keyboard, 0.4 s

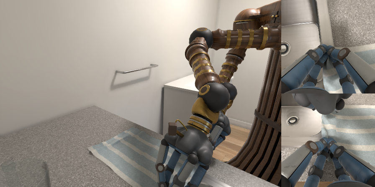R 178 365 442, -55 56 -62, -26 59 77, 4, tips 0 -10 183, 9 1 183, 1 14 185, -10 0 184. L 53 366 302, -51 74 -43, -86 -48 20, 0, tips 0 5 180, 11 -4 184, -1 -14 179, -14 1 179. Camera 1318, -1 32 95, 100 2 0

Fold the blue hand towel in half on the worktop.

R> a1 r1 x4 L> a2 w1
